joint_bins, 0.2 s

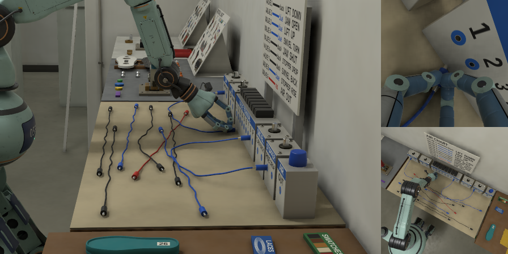R joints -15 54 99 25 -32 47, 650 133 801, 77 0 -64, 32 -87 38, 0, tips 0 -11 144, 3 0 141, -5 7 144. Torso joints 280. Base. Camera 401 -1763 1344, 7 96 -28, 100 -6 2

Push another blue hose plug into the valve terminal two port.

131 128 133 107 117 141 28 128 119 132 140 135 133 116 135 133 128 128 128 128
